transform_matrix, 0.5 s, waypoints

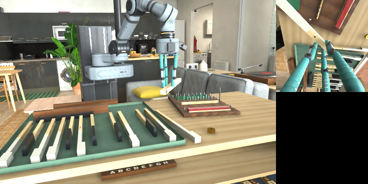R 613 153 138, 0 0 -100, 74 67 0, 34. Base. Camera 1402 -346 303, -89 40 -21, 41 91 -4
matrix: -0.675 0.738 -0.004 0.613 0.738 0.675 -0.003 0.153 0.001 -0.005 -1.000 0.138; gripper: 0.034
base: 0.000 0.000 0.000

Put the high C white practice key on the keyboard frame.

matrix: -0.928 0.373 -0.002 0.620 0.373 0.928 -0.004 0.233 0.000 -0.005 -1.000 0.136; gripper: 0.031
